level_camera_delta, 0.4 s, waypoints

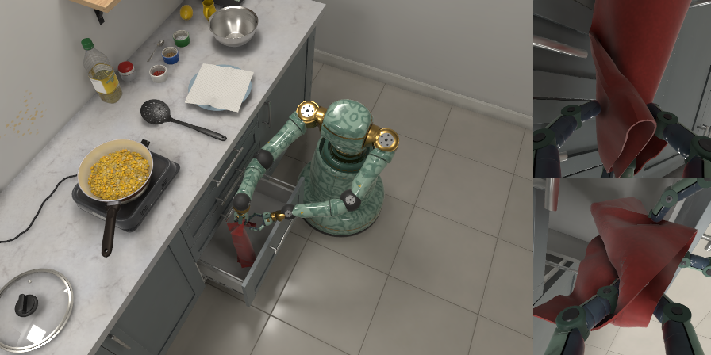R -158 1604 806, -9 100 -2, 99 9 -8, 0, tips 0 -1 97, 0 6 99. L -122 1648 825, -94 31 -15, 21 16 -96, 27, tips 0 19 96, 0 -19 96. Camera 2193, -3 84 54, 100 3 0

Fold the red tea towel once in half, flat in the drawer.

R500500501t500520486i500468476 L500500500500501499488t500493500i500507500
